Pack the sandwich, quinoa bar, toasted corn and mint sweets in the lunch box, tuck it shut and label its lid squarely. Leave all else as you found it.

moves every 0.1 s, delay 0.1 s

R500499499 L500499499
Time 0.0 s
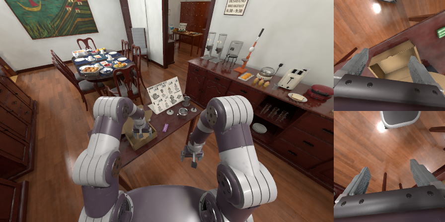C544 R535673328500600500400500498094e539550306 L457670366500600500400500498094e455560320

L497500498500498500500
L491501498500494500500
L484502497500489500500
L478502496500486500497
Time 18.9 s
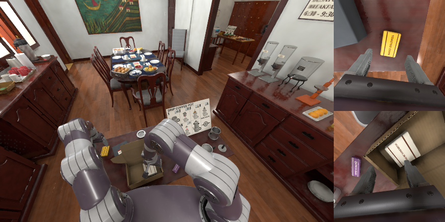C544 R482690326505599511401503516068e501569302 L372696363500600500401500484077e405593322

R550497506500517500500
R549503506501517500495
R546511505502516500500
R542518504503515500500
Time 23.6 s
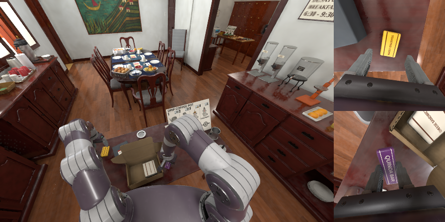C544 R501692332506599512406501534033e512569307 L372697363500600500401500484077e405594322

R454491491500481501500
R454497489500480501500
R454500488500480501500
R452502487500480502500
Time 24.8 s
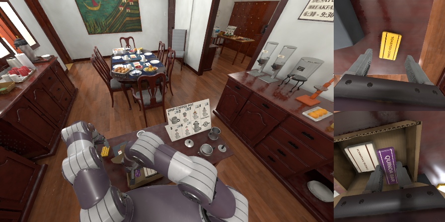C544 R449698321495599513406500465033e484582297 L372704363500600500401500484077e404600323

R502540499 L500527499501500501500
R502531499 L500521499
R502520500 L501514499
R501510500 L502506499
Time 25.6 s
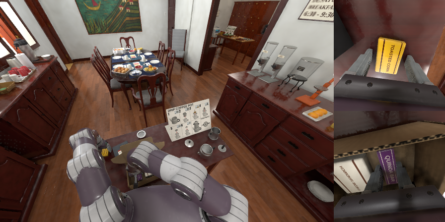C544 R449717321495599513406499465033e481598299 L372718363500600501401500485077e403612324

hold
hold
R501497499 L501497499
R501487498 L501490499500500500492
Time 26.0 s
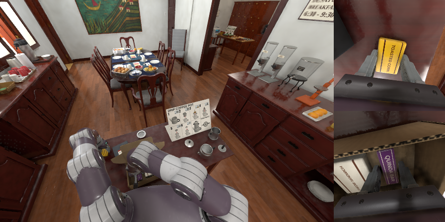C544 R449717321495599513406500465043e481598299 L372718363500600500401500485054e403612324

R501474498 L501481498
R501460498 L502471498
R504453499 L502466498
R519458501 L502470499
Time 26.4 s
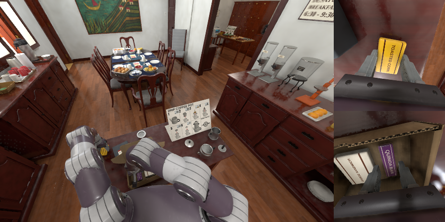C544 R450707321494599513406499465043e483589297 L372711363500600501401500485054e404605323

R535469504500499499500 L502478499
R546479506 L502488499
R552485508500499499503
R554488508
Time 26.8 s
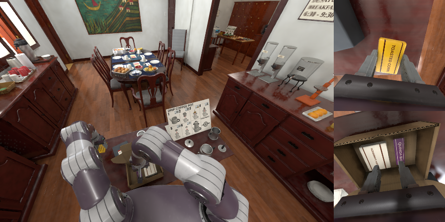C544 R462693323494599513407499464043e492573298 L373702363500600500401500485054e405597323

R554490508500500499495 L500499499
R554491507
R554491507500499499500
R554491507
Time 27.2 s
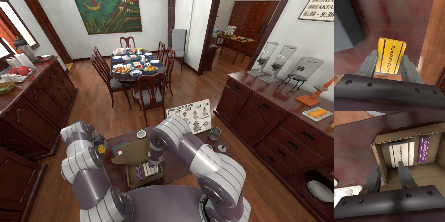C544 R482689326494599513407499464041e505566302 L372702362500600500401500485054e404597322

R554491507
R552490507
R549490507500500499503
R540492505
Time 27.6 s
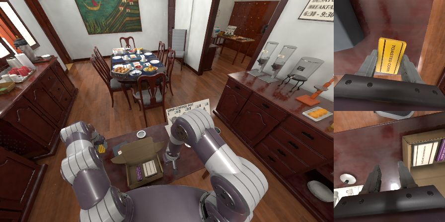C544 R506684330494599513407499463041e521561305 L372702362500600500401500485054e404597322

R528494504500500499496
R515496502
hold
hold
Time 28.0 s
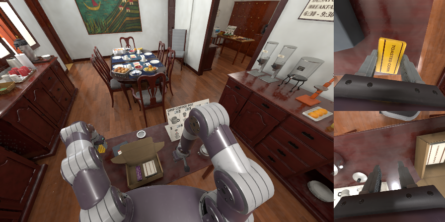C544 R518682332494599512407499462040e529558307 L372702362500600500401500485054e404597322

hold
hold
hold
hold
L506495489499500499500
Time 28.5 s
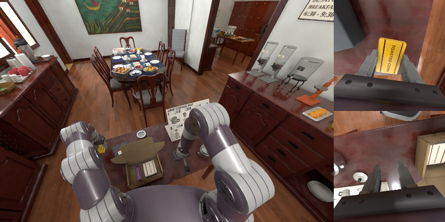C544 R519682332495599513407500462040e529558307 L372702362500600500401500485054e404597322

L512491477498499498500
L519486466497498497500
L524482458496498496500
L526479454496498495500
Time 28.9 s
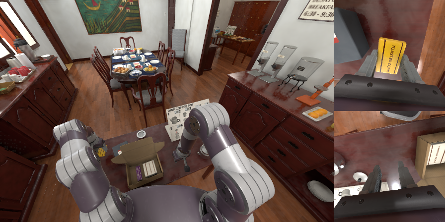C544 R519682332495599512407500462040e529558307 L378698352503600498402502483054e405590319

L526478453495498494500
L527479453495499494500
L527481453495498494500
L528481454494498494500
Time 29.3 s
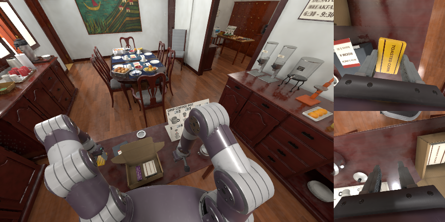C544 R519682332495599512407500462040e529558307 L389690332510599493402509480054e407575311

L529482456494498494500
L534484459494498494500
L541486463494498494500
L547489472496497496500
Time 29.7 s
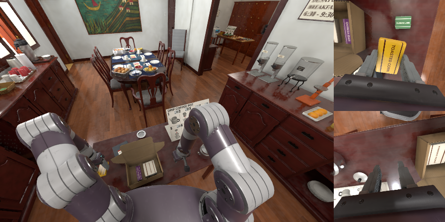C544 R519682332495599513407500462040e529558308 L402683315518597486404515476054e411565303

L551492481499497499500
L553496493502497502500
L553499503504497505500
L552503511504497505500e537495515
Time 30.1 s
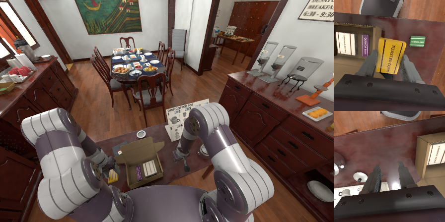C544 R519682332495599513407500462040e528558308 L423681309517597486405513472054e422558301

L551507517505497505500e538501518
L548510521505497505500
L546510523505498504500
L547509523505498504500
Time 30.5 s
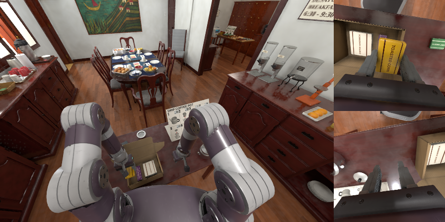C544 R519682332495599513407500463040e528558307 L444685316508599492405505468054e439559309

L547509524505497504500
L544511523504498504500
L538516521504498504500
L525523514
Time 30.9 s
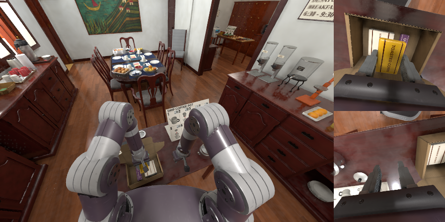C544 R518682332495599513407500463040e528558308 L461690325501600498406500466054e459563317

L511529507
L503532503
L501533501
L501527501
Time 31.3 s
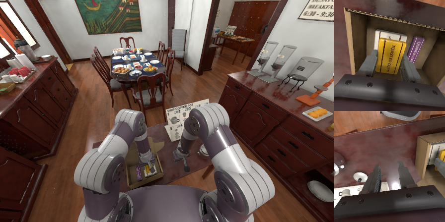C544 R518682332495599513407500462040e528558307 L467704328499600500406499465054e466576321

L501519501501500500514
L500510500501500500510
hold
hold
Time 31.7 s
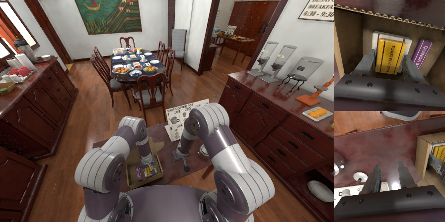C544 R518682332495599513407500462040e528558307 L467712329499600500406499465064e466585320

L500497500
L501490500
L501481499
L501470497
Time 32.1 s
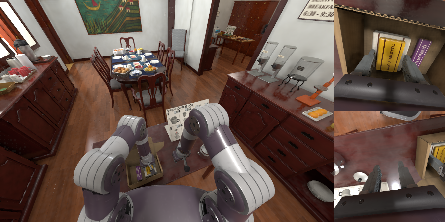C544 R518682332495599513407500462040e528558307 L467708329500600501406500465064e466583320

L503463494500500500508
L507466486
L509473479501500499514
L506479482500500500500
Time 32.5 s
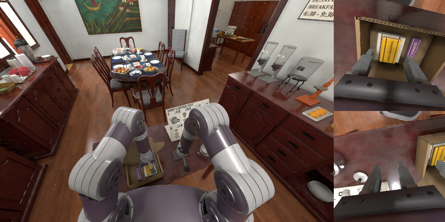C544 R518682332495599512407500462040e528558307 L469694325500600501406500465080e467569317

L502484489
L501492495498500500500
hold
L500499499
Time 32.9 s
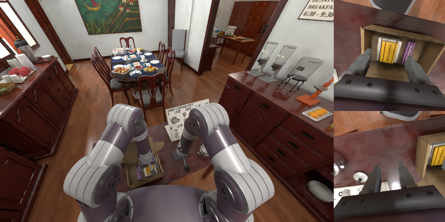C544 R518682332495599513407500462040e528558308 L470689322500600501406500465080e468562312

hold
hold
L500500499
hold
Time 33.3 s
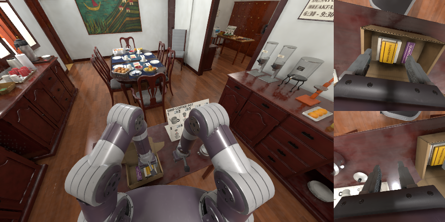C544 R518682332495599513407500462040e528558308 L470689321500600500406500465080e468562313

hold
R499500500
hold
hold
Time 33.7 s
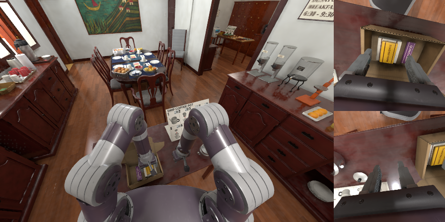C544 R518682332495599513407500462040e528558308 L470689321500600500406500465080e468562313

hold
B497500503
B487500513
B472500527
B459499540
